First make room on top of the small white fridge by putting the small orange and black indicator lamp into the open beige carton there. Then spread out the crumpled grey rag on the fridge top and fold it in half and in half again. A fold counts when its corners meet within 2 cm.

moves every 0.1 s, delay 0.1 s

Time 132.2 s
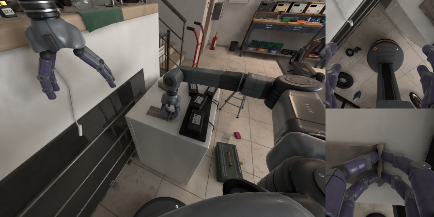C545 R510643382500600500595501470001t522491677i522511677m478510677r478489676e602561332 L433556337500600500594500535151t522588676i522412676m478412676r478588676e388489241 E480545

Rt500503498i500495498m500496498r500502499
Rt500507497i500490496m500491496r500506497
Rt500511496i500486494m500487494r500511495
Rt500512495i500484493m500485493r500514494
Rr500513495
R500500500t500514494i500480491m500481491r500517493
R500499500t500520490i500471485m500472485r500526487
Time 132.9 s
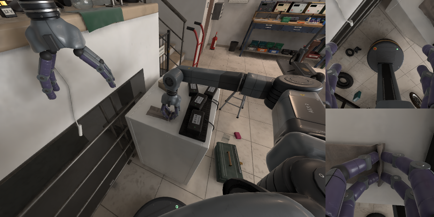C545 R510643382500600500595500470001t522491677i522511677m478510677r478489676e602561332 L433556337500600500594500535151t522588676i522412676m478412676r478588676e388489241 E480545

R499498500500501500500t500524488i500466481m500468482r500530484
R498494500m500467482r500530484
R497490500
R496488501499500499500
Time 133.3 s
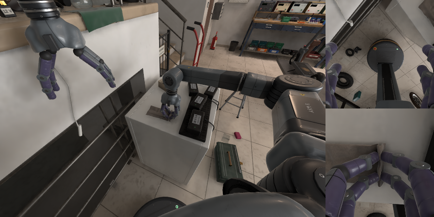C545 R510641382500600500595500469000t522492676i522511677m478509677r478490675e602560332 L433556337500600500594500535151t522588676i522412676m478412676r478588676e387489241 E480545

R494489501499501498500
R492490502499501497500
R491491503499500496500
R490491504499500495500
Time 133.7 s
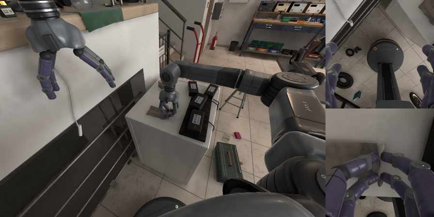C545 R507636383503600499595497469000t522492676i522511677m478509677r478490675e599559334 L433556337500600500594500535151t522588676i522412676m478412676r478588676e387489241 E480545

R489492504498500495500
R489494504498500495500
R489496503499500495500
R488496504499500495500
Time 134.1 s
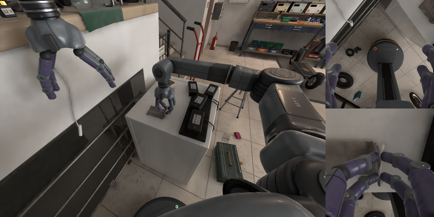C545 R503633385510599496594489469000t522492676i522511677m478509677r478490675e590558339 L433556337500600500594500535151t522588676i522412676m478412676r478588676e388489241 E480545

R487495504498500495500
R486496504498500494500
R486499504499499494500
R486501504499499494500
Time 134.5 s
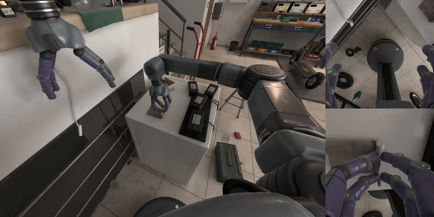C545 R498631386518598494593481469000t522492676i522511677m478509677r478490675e580557343 L433556337500600500594500535151t522588676i522412676m478412676r478588676e387489241 E480545

R486503504499500494500
R487505504498500494500
R488506503498500494500
R488506503499500495500
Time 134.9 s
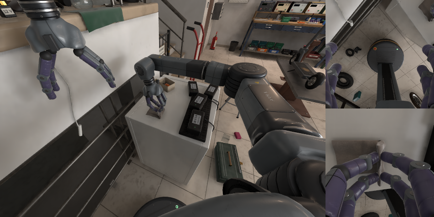C545 R492632388527596491591471470000t522492676i522511677m478509677r478490675e568558347 L433556337500600500594500535151t522588676i522412676m478412676r478588676e388489241 E480545

R489506504499500496500
R491506503499500496500
R492506502500500496500
R494506502500500497500
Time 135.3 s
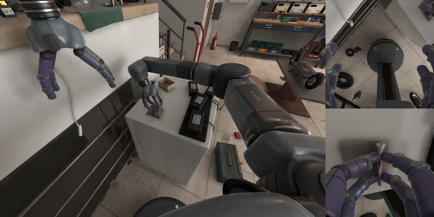C545 R487635389534593489589464471000t522492676i522511677m478509677r478490675e557559348 L433556337500600500594500535151t522588676i522412676m478412676r478588676e388489241 E480545

R497504501500500498500
R499502500
Rm500467481
hold
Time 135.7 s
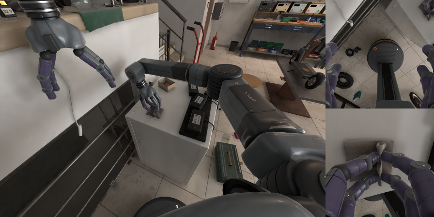C545 R486637390537592488587461471000t522492676i522511677m478509677r478490675e553559348 L433556337500600500594500535151t522588676i522412676m478412676r478588676e388489241 E480545

hold
hold
hold
R499500501499500500500
R498501502499501499500
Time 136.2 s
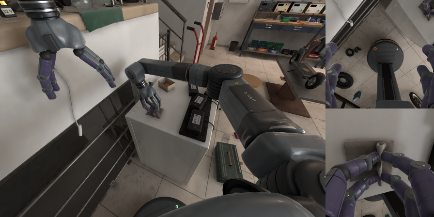C545 R486637390537592488587461471000t522492676i522511677m478509677r478490675e553559348 L433556337500600500594500535151t522588676i522412676m478412676r478588676e388489241 E480545

R496501503499502498500
R495502504499502498500
R495503504499502499500
R496503504499502499500
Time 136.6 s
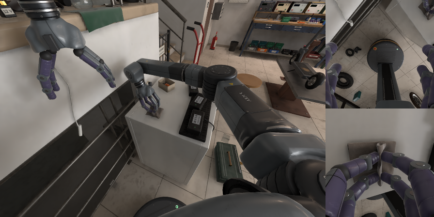C545 R484638391539591486586459469000t522492676i522511677m478509677r478490675e549560348 L433556337500600500594500535151t522588676i522412676m478412676r478588676e388489241 E480545

R495503503499501498500
R496504501
R496504501
R498503502
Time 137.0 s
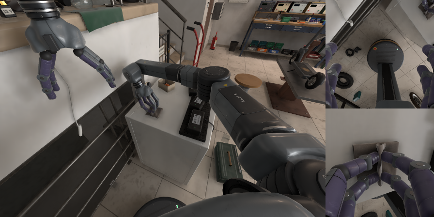C545 R482639392540590484584456469000t522492676i522511677m478509677r478490675e544561347 L433556337500600500594500535151t522588676i522412676m478412676r478588676e388489241 E480545

hold
hold
hold
R500499500500500499500
hold
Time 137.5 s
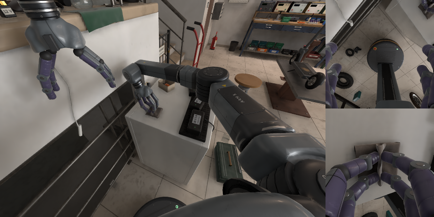C545 R481640393540590484585457469000t522492676i522511677m478509677r478490675e543562347 L433556337500600500594500535151t522588676i522412676m478412676r478588676e387489241 E480545

hold
R500500500
hold
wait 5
R501500500500500501500
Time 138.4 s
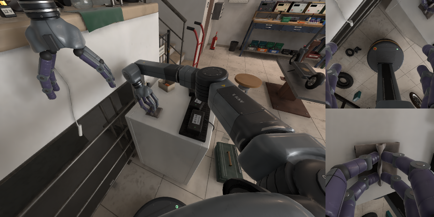C545 R481640393541590484584456469000t522492676i522511677m478509677r478490675e542562347 L433556337500600500594500535151t522588676i522412676m478412676r478588676e388489241 E480545

R502498500503500506500t500519490i500470484m500472484r500526487
R503496500505500511500t500507495i500485492m500487492r500512494
R504497500505500514500t500495499i500501498m500503498r500497500
R503500499505500514500t500491500i500507499m500508499r500492501
